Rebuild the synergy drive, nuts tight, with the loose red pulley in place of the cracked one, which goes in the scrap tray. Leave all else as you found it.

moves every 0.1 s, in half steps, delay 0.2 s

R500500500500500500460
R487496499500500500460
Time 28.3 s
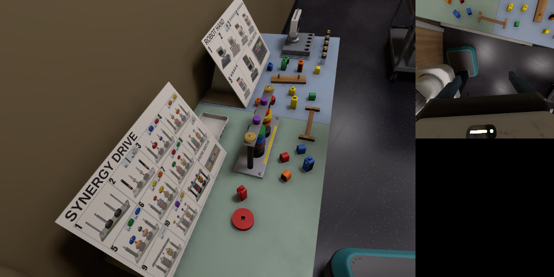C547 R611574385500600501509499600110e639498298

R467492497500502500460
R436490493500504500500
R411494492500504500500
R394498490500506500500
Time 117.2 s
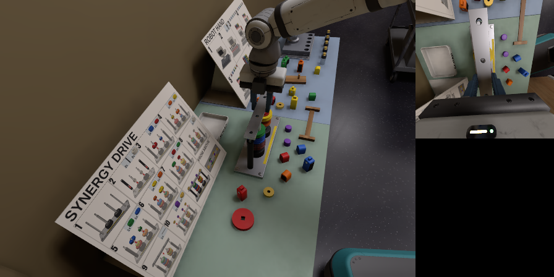C547 R523616388499600501593501463029e591522333

R610514542500490500500
R608532542500490500500
R603546539500490500500
R590566534501488498500
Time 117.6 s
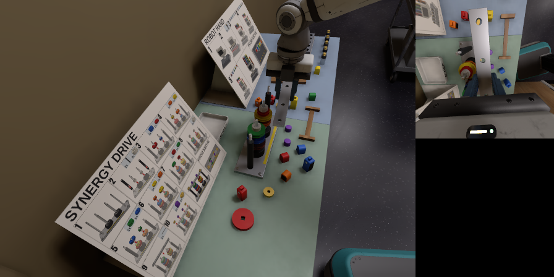C547 R544617396498600501595502469029e602517335

R575584528501488498500
R556600521498490499500
R542606515500490500500
R524604510500492500500
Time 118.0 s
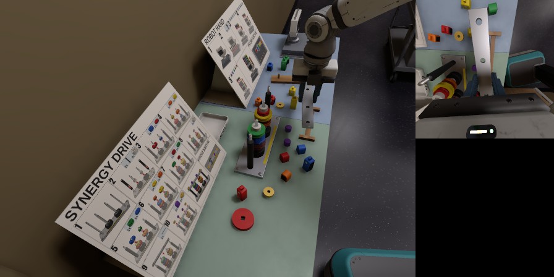C547 R561631402499600501597501476029e605520342

R512594503
R504568500500498500500
R503544499502498501517
R500518500
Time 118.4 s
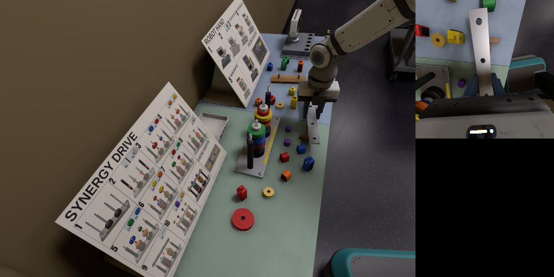C547 R566652404499600500598501481029e602528350

R500506500500500500500
hold
hold
hold
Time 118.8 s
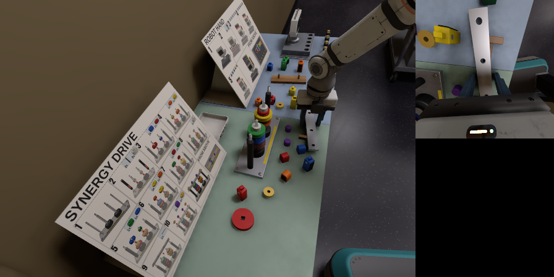C547 R566655404499600501598501482046e601529351

R500476500500496500522
R498450499500490500500
R493416497500476500500
R486398492500462500500
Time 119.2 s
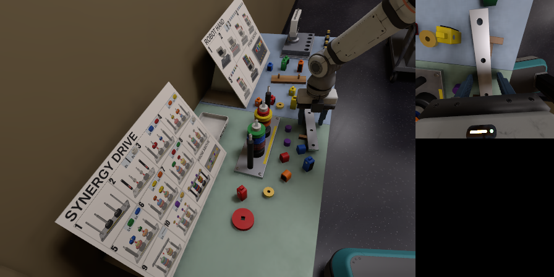C547 R566651404499600501599501484064e602527349

R472390484500450500500
R458396475500442500500
R438408466500436500500
R426422459500432500500
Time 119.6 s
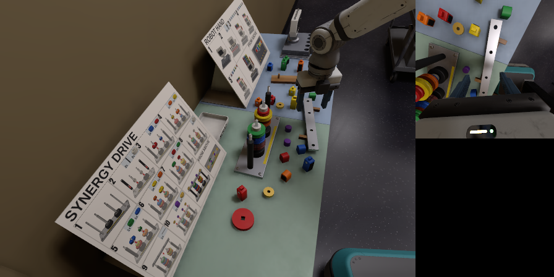C547 R561630401499600501599501516068e606518339

R414438452500430500500
R409454448500428500500
R401468445500430500500
R400480444500434500500
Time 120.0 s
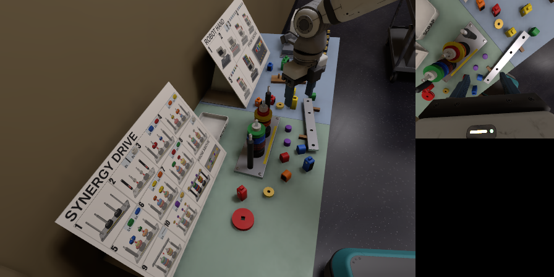C547 R544617392499600501580501560068e601516332

R398492444500442500500
R401502445500448500500
R419516454500462500500
R442530468500474500500
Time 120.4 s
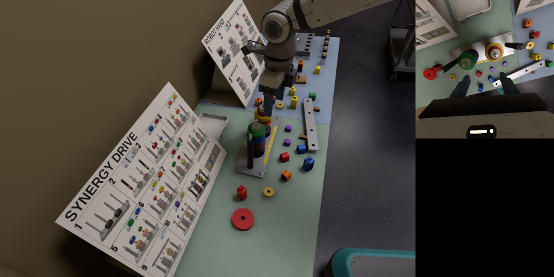C547 R524615381499600501548500588068e592520328

R472548484
R490562494499496502500
R501572498
R502570501
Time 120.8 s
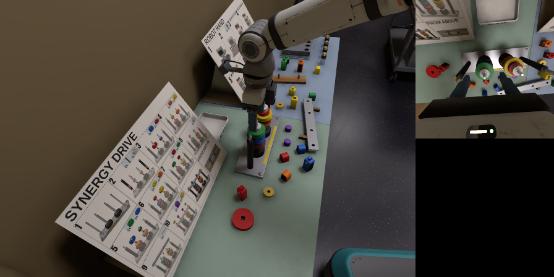C547 R516623377499600501537500593068e585525329

R502560501
R500546500500500500460
R500526500500500500460
R500510500500500500460
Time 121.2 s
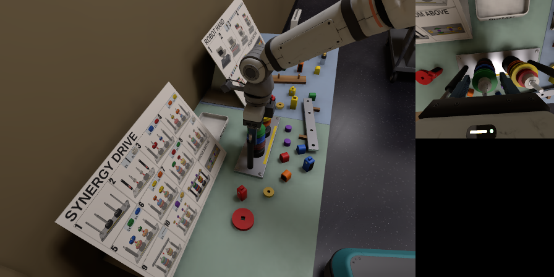C547 R516636377499600500537500593066e582529331

R500500500500500500460
R500498500500500500490
R500498500500500500490
R502498501500500500490
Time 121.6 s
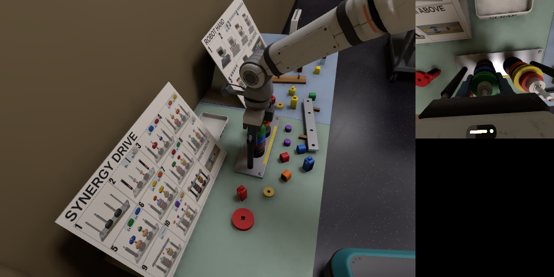C547 R516637377499600500537500593053e581530332

hold
hold
R500500500
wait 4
R500480500
R500460500
R500444500
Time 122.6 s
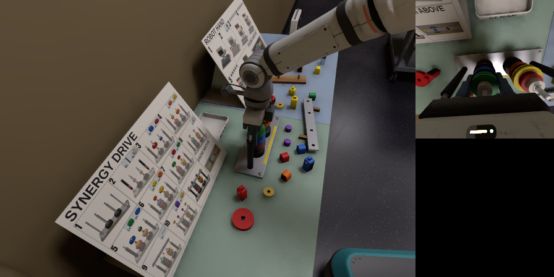C547 R516636377499600500537500593052e581529332

R500440500
R500440500
R503440499
R506444490
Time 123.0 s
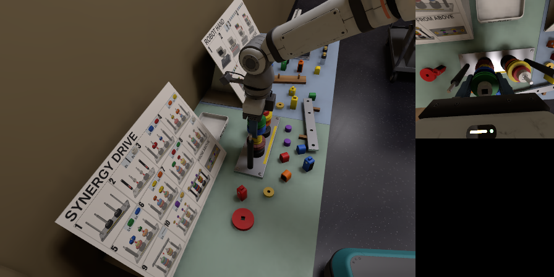C547 R516625377499600500537500593052e585525329

R513450477
R531468446
R546482419
R556500400
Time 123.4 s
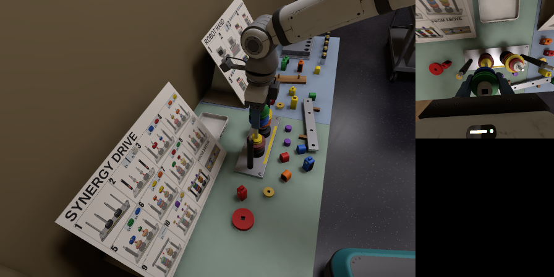C547 R519615372499600500537500593052e590519325

R558512398
R553526407
R545534421
R536536437
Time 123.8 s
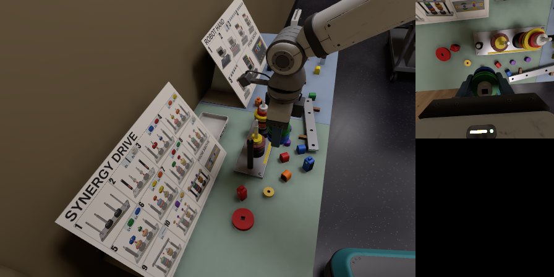C547 R529618352499600501537500593052e598510314

R528536451
R521538463
R516538470
R512538475
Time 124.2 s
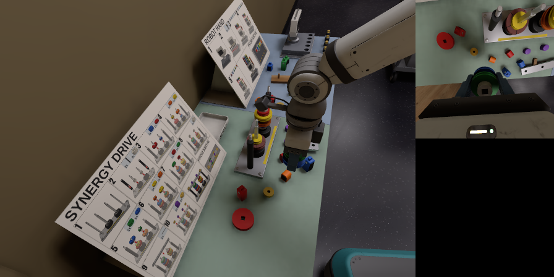C547 R535625341499600500537500593052e600509310

R512538477
R510538480
R509538484
R509536489
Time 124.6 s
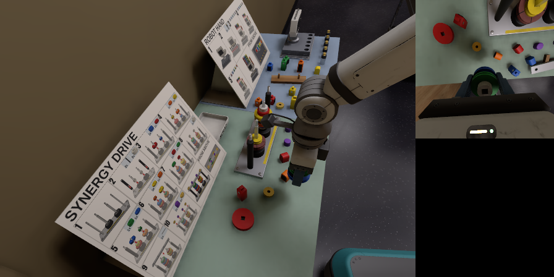C547 R537633337499600500537500593052e598510309

R506538490
R506538491
R505538493
R504536495
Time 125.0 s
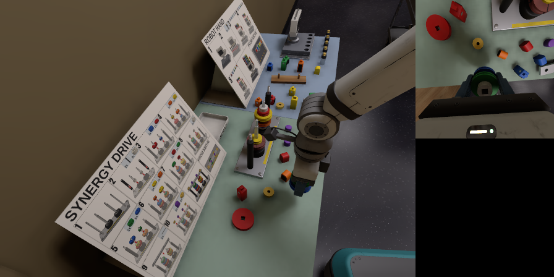C547 R539641335499600500538500593052e594512310

R501536496
R501538496
R501538496
R501536498
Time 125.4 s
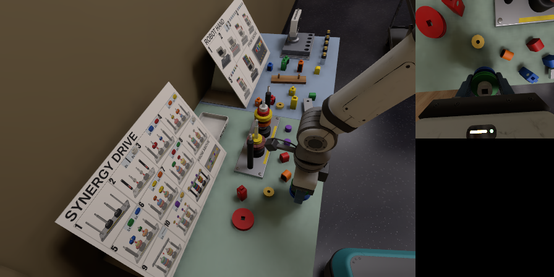C547 R539649334499600500538500593052e589515312

R501532498
R500528500
R502522501500500500516
R500512500
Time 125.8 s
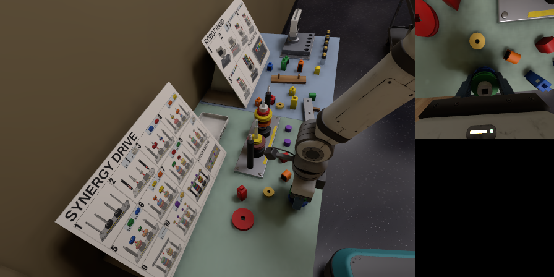C547 R539656333499600500537500593052e585519314

hold
R500502500
hold
hold
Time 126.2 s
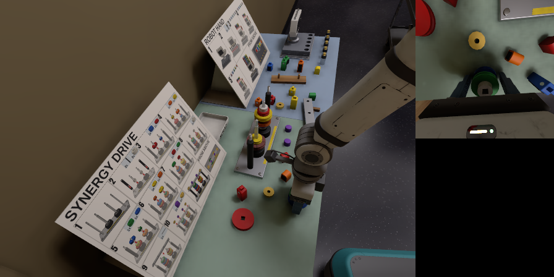C547 R539657333499600500538500593068e584519314

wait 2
R500482500
R500460500500500500484
R500440500
R502430501
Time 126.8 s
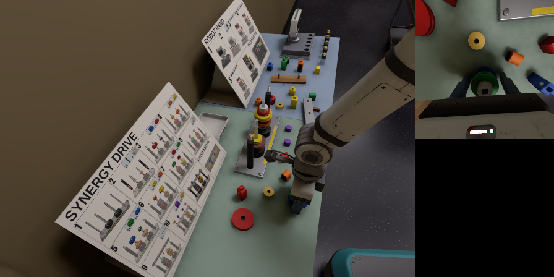C547 R539655334499600500537500593068e586518313

R499416504498500495500
R496402511496500488500
R488396523494500483500
R483400536493500480500
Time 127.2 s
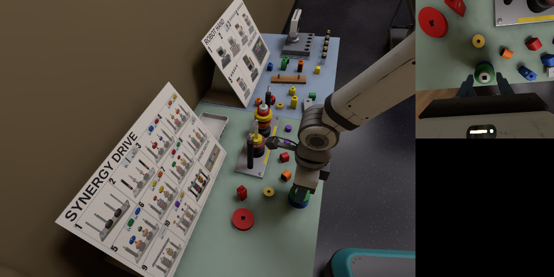C547 R539640334501600499537500593052e595511310

R474410554491500479500
R464422567490500477500
R457442580491500475500
R452458586491500475500
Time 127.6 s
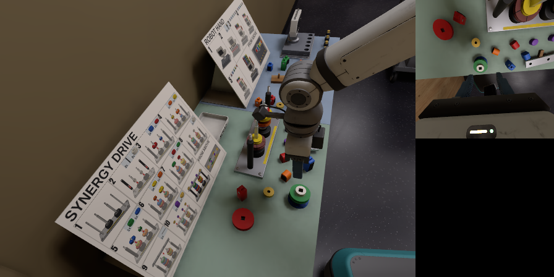C547 R536620342514599494537500593052e595512313

R450472592492500477500
R448484596491502479500
R448496596493500480500
R450506592494500483500
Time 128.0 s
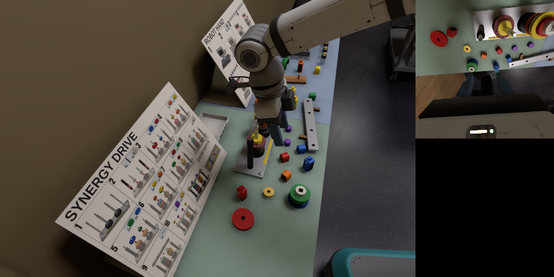C547 R526611359529595488537500593052e582525325

R461520569496500488500
R476528542499500493500
R491522518
R497510507
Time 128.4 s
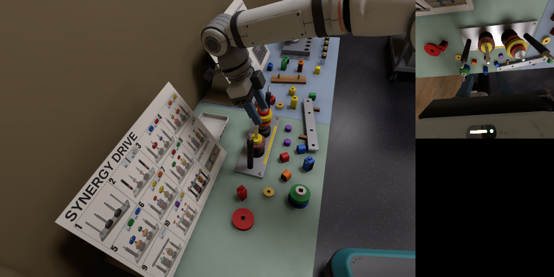C547 R518613375539591484538501593052e571544335

hold
hold
hold
R502516501
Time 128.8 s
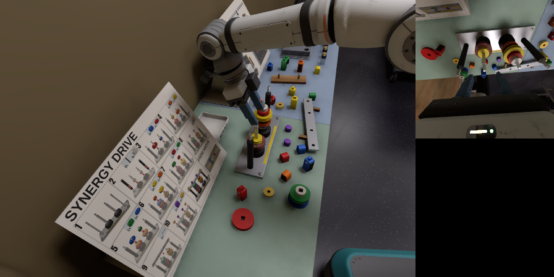C547 R517615376540590484537500593052e570545336

R502534501
R502552501
R500556500
R500558500
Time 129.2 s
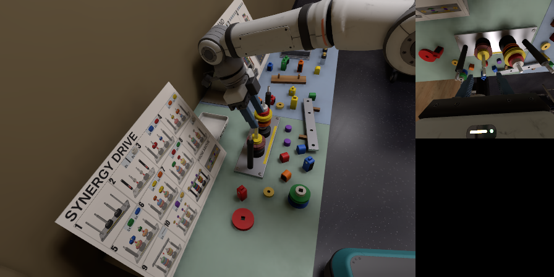C547 R517621376540590484537500593052e569547337

R500558500
R500556500
R500552500
R500542500
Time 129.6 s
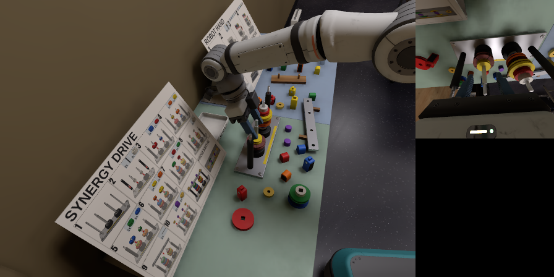C547 R517632376540590484537500593052e567551338

R500530500
R500514500
hold
hold
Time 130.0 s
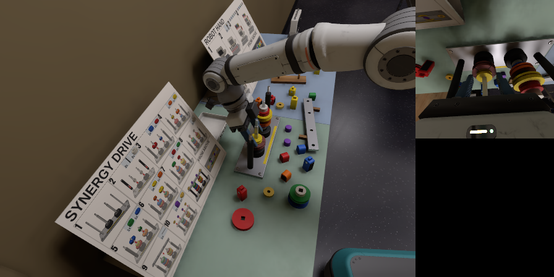C547 R517639376540590484537500593052e566553339

R500498500500500500460
R500498500500500500460
R500500500500500500460
hold
R500500500500500500460
R500500500500500500464
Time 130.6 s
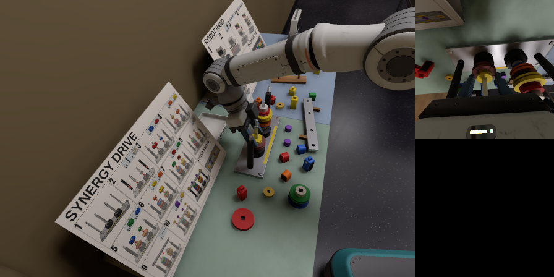C547 R517639376540590484537500593038e566553339

hold
hold
R500480500
R500462500
R500446500
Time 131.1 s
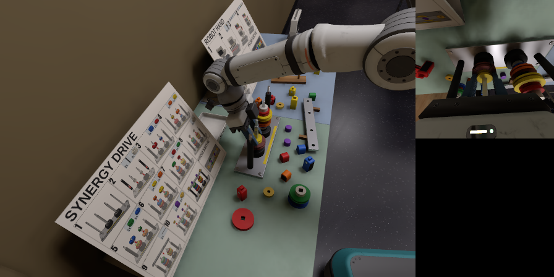C547 R517639376540590484537500593034e566553339

R502444501
R502442501
R503442499
R500442500
